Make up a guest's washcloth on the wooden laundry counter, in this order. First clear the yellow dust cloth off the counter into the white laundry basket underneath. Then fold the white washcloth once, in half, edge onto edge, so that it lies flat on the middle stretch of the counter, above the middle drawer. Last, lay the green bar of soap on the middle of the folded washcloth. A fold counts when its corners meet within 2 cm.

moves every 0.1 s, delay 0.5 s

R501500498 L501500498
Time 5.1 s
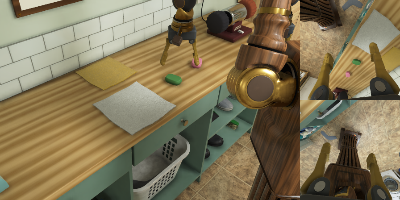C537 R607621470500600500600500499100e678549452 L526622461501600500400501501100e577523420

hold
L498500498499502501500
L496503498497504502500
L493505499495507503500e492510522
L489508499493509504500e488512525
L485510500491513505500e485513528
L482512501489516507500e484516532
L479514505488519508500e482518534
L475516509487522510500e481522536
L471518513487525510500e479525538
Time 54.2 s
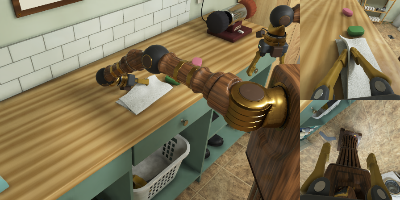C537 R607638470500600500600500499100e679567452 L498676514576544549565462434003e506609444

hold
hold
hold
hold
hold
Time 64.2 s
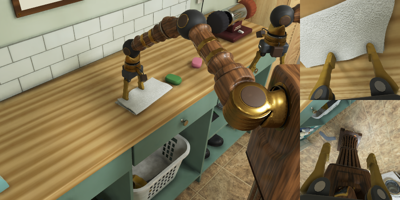C537 R607638470500600500600500499100e679567452 L483682500500600500435500424089e533585457

L504461502
L505457502
L504457501
L504460501
L502471499
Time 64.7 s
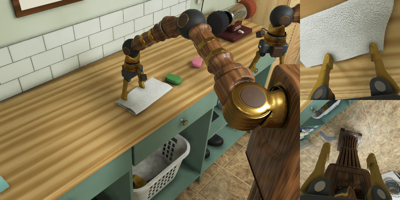C537 R607638470500600500600500499100e679567452 L483681500500600500435500424100e533585457

hold
hold
hold
L521501510500497500472
L542503522499495499500
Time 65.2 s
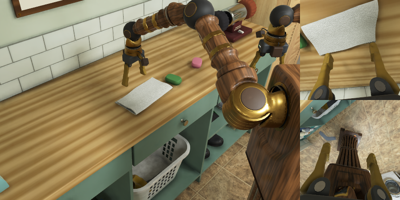C537 R607638470500600500600500499100e679566452 L485663502500600500435500424100e538576454

L559504531499494499500
L562505533499493499500
L561504532499493499500e532530519
L561505531500493499500e529534520
L559508530500494499500
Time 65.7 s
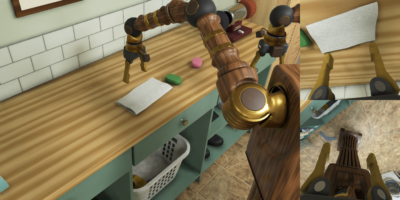C537 R607638470500600500600500499100e679566452 L488661504500600500436500423100e539574454

L555515528500495498500
L545525523
L536532517
L522526510
L511514503
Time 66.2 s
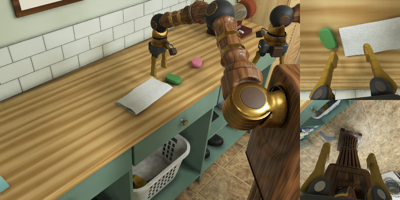C537 R607638470500600500600500499100e679566452 L514664519501600498445499417072e555578459

hold
hold
hold
hold
hold
